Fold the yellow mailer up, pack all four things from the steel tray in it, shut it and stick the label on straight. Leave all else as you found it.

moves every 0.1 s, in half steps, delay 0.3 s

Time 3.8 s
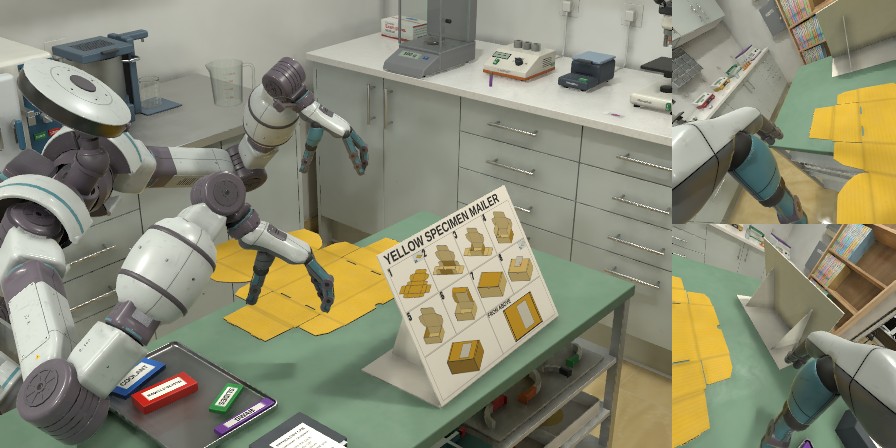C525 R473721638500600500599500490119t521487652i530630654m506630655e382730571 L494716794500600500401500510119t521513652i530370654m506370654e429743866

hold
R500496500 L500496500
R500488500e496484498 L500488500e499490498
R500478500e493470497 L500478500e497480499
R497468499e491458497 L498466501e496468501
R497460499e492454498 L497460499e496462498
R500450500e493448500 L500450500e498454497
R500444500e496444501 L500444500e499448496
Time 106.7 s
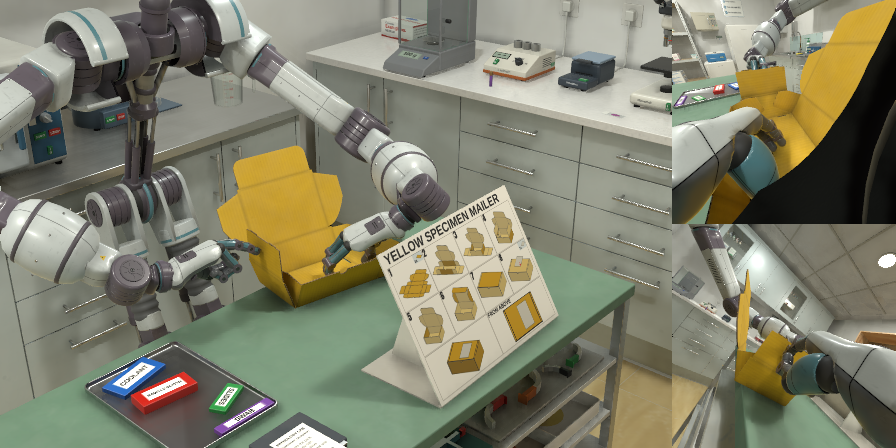C525 R440741691562571533562429534000t545596617i539636650m507550580e297664677 L503751731470588536584507554082t524493654i530390655m507390654e514708828

R462458479504500495500
R470460484504498495500
R481472489502498496500
R491486494
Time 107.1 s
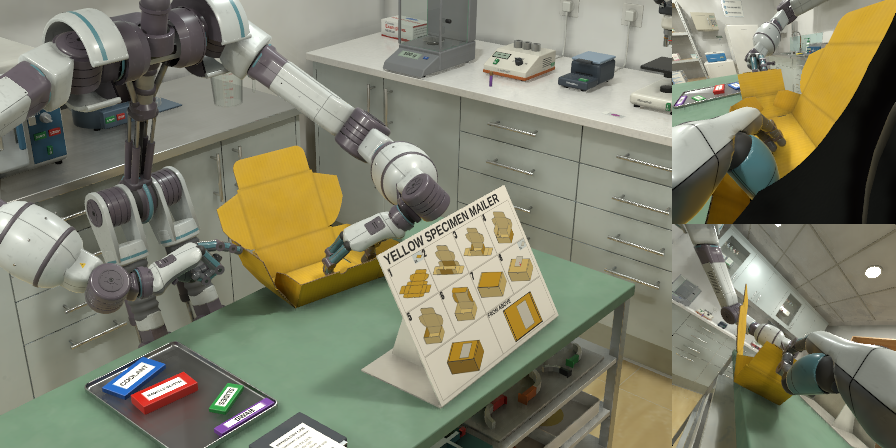C525 R431736686566567535559426532000t545596617i540636650m507550580e291660680 L503751731470588536584507554082t525493654i530390655m507390654e514708828

R499496498502500499500
hold
hold
R502502499
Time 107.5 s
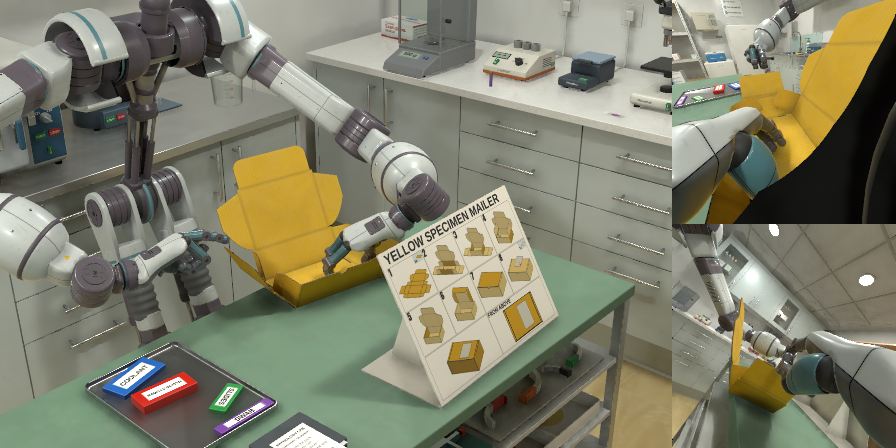C525 R427731685567565536557424531000t545596617i540636650m507550580e288658681 L503751731470588536584507554082t524493654i530390655m507390654e514708828

Rt500497504i499500500m500500501
Rt498479521i496499502m500499517
Rt491450535i493496503m500517552
Rt484417532i492494503m499558568
Rt483422516i494495502m499570550
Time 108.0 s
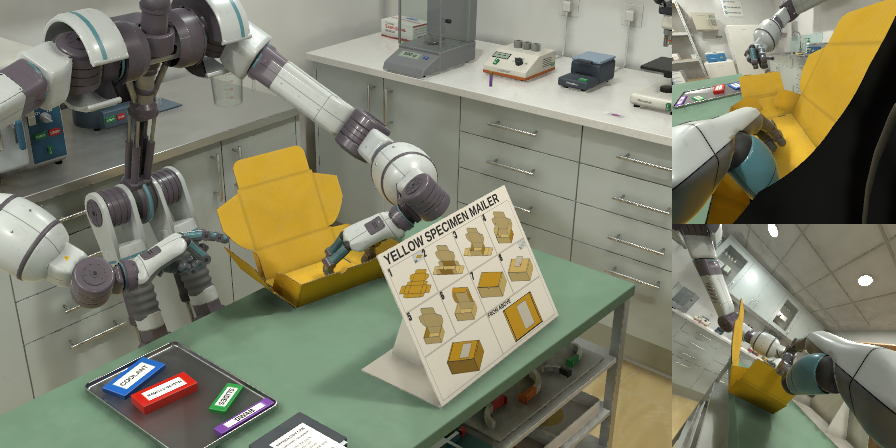C525 R428731685567564537557424531000t545594620i540636650m507549582e288659681 L503751731470588536584507554082t524493654i530390655m507390654e514708828

Rt486444500m499553519
Rt491470494m499526501
Rm500515499
Rm500510500
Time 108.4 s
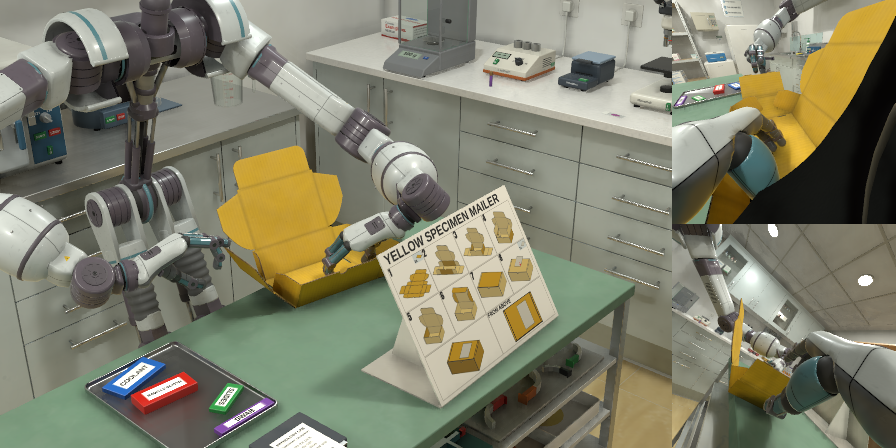C525 R428731685567564537557424531093t528507657i531630653m506609654e288659681 L503751731470588536584507554082t524493654i530390655m507390654e514708828

hold
hold
hold
hold
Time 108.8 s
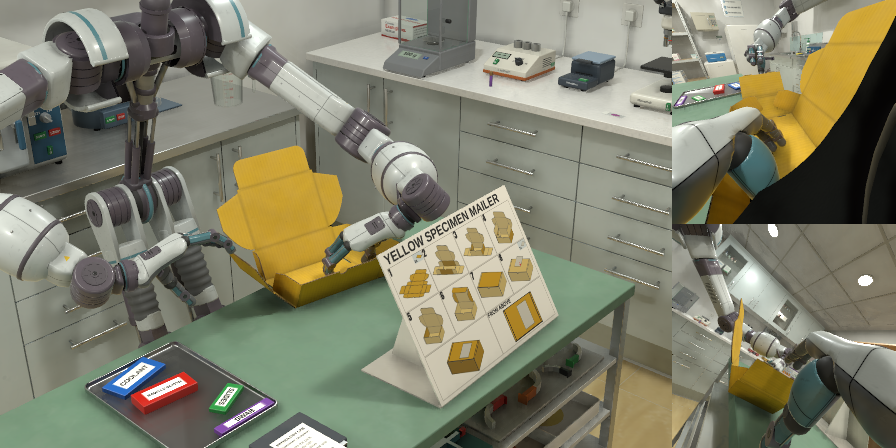C525 R428731685567564537557424531119t521486652i530630653m506630655e288659681 L503751731470588536584507554082t524493654i530390655m507390654e514708828

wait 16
R502504499t500504502i500496501m500495500
R504506499t500508502i500495501m500498500
R506510501501498497500i500493501m500496500
R506512501t500506500i500494500m500494500
R507516503t500505500i500495500m500491500
R508516502502500499500t500504500i500495500m500495500
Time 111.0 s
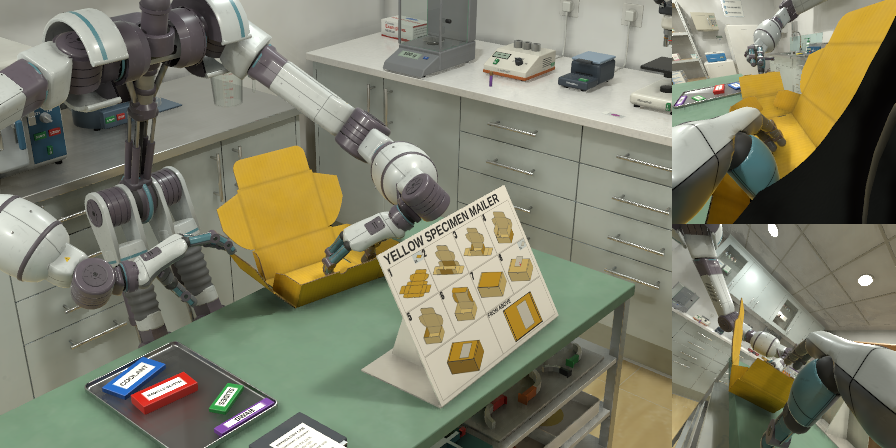C525 R428732685567564537556423531113t521493653i530624655m506627655e289659681 L503751731470588536584507554082t524493654i530390655m507390654e514708828

R509516503503498498500t500505500i500495500m500495500
R511518502502498496500t500506500i500494500m500494500
R512518504i500495500m500491500
R513520506501498497500t500505500i500494500m500495500
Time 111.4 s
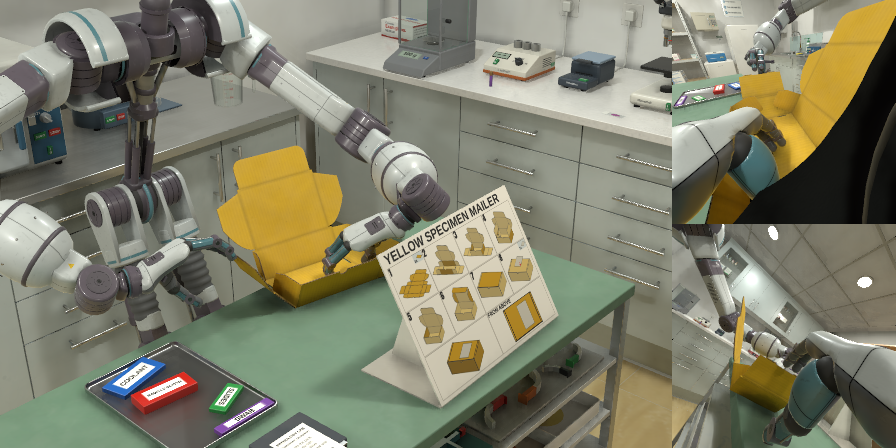C525 R429735686568562539554422531096t521500653i530616655m506618655e291661680 L503751731470588536584507554082t524493654i530390655m507390654e514708828

R513516506t500505500i500495500m500495500
R514516507503498498500t500506500i500494500m500494500
R517510508t500507500i500495500m500491500
R517508508501498497500t500509500i500495500m500495500
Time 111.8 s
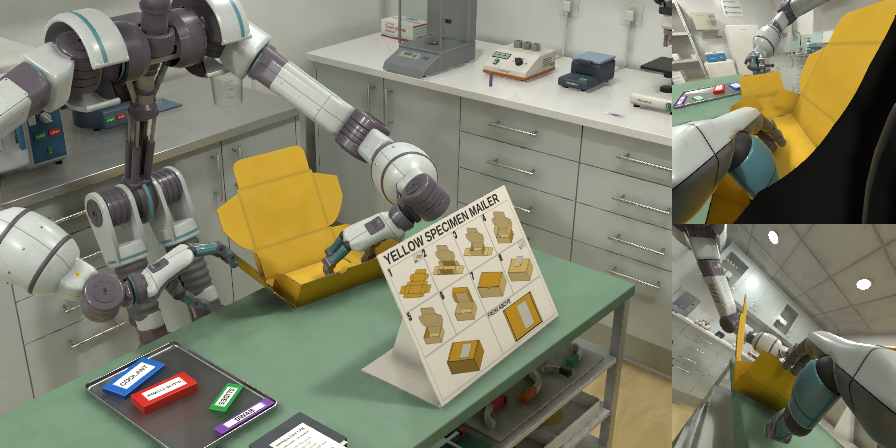C525 R432738687569561540552421531084t521506653i530609655m506611655e295664679 L503751731470588536584507554082t524493654i530390655m507390654e514708828

R520500508501498497500t500504500i500495500m500495500
R522494512t500504500i500495500m500495500
R527486516t500503500i500496500
R532482519500498500500t500501500i500499500m499500500
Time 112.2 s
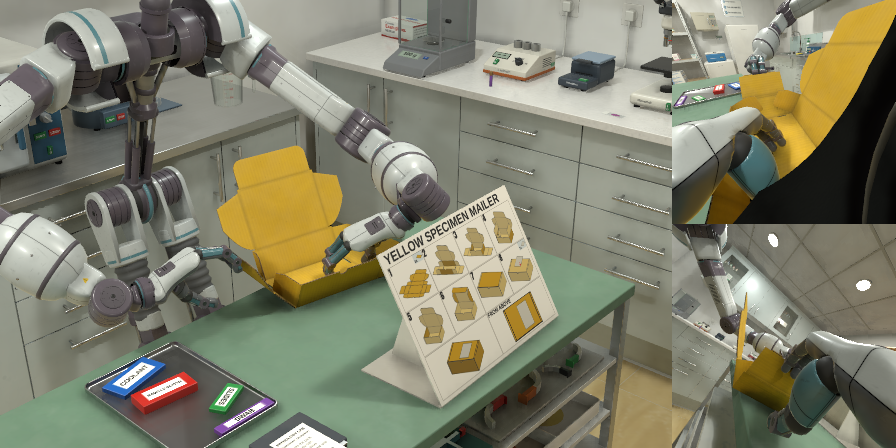C525 R435739689569559541550419531068t521514653i530603655m506603655e298667678 L503751731470588536584507554082t524493654i530390655m507390654e514708828

R537480523t500507500i500495500m500498500
R540482524502498499500t500510499i500493499m500496499
R540486524502498499500t501515498i500490499m500494499e526502492
R540490524502496499500i500492499m500495499e529504490
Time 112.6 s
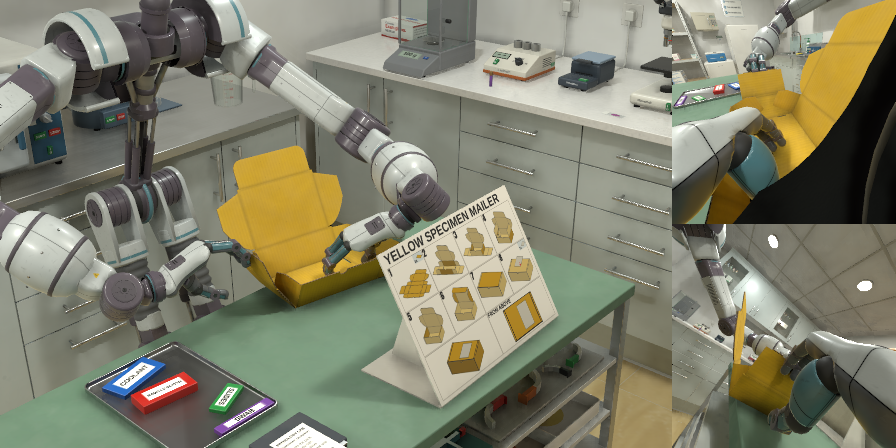C525 R441736693569559542550419531061t521517653i530598655m506599655e300667677 L503751731470588536584507554082t524493654i530390655m507390654e514708828

R540494524t500503500i500498500m500498500e529504490
R542502527498498501500t499495501i500503501m500501501
R545500528497498502500t499487502i500510501m500506501
R545502528498498504500t499493501i500504501m500501501
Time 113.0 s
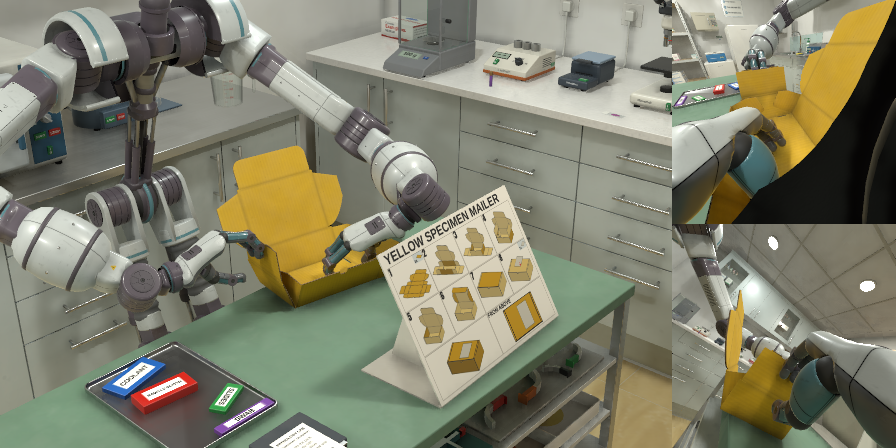C525 R448734698569558544549418531040t522531652i530589654m506593653e306668675 L503751731470588536584507554082t524493654i530390655m507390654e514708828

R545502528498498504500t500494500i500506500m500502500
R543502524498498504500t500499500i500502500m500499500
R535502520498498504500t500496500i500507500m500503500
R527502516496498505500t500499500i500504500m500501500
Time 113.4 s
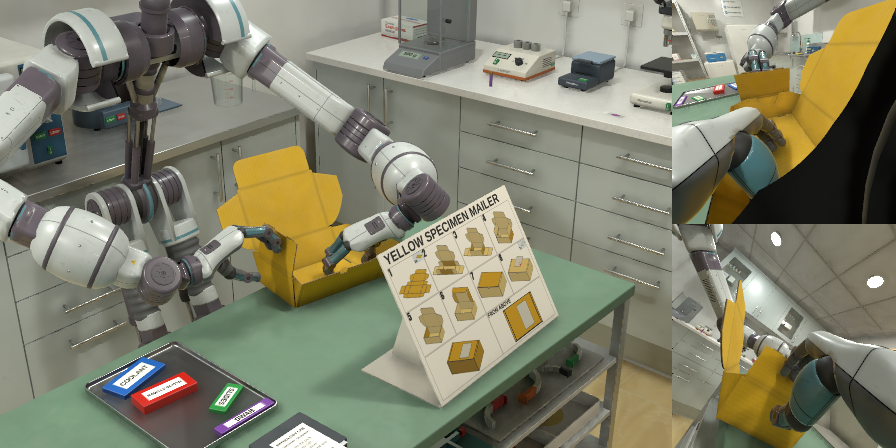C525 R458734704566560544550420534055t521520653i530595654m506596655e313670673 L503751731470588536584507554082t524493654i530390655m507390654e514708828

R519502511492498510500t500497500i500506500m500503500
R516504509488500515500t500499500i500503500m500502500
R512504507486500522500t500498500m500503500
R510506508484500523500i500498500
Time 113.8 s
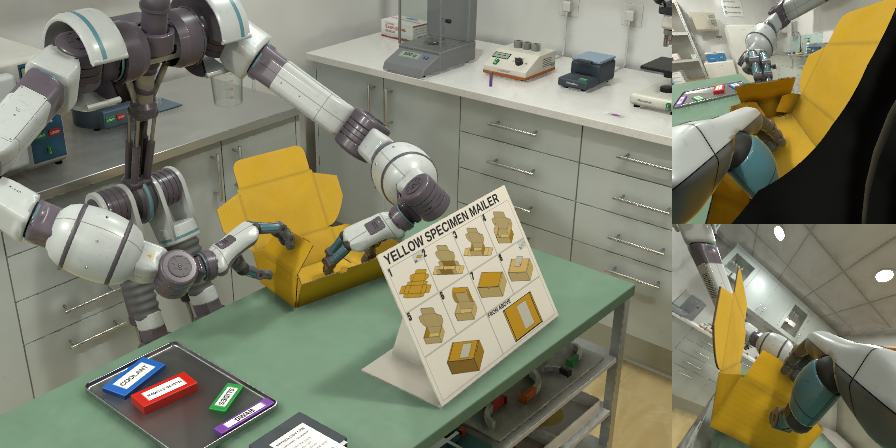C525 R463734707564564544552423536060t521518653i530600654m506597654e318670672 L503751731470588536584507554082t524493654i530390655m507390654e514708828

R510506508483500526500
R510508508483500526500t500501500m500500501
R511506505485500524500m500500501
R511510505484500523500t501506500i500497500m500498500
